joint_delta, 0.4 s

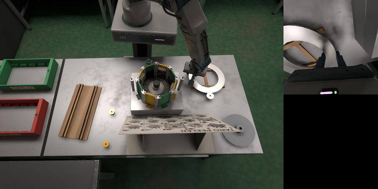R joints -27 56 24 116 -9 23 64, 278 333 22, -33 7 -94, -20 -98 0, 34. Torso joints 595. Base. Camera 826 125 848, -42 -7 -90, -11 99 -3

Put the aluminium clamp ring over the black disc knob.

R536435541521490553507466 T501 B500500500
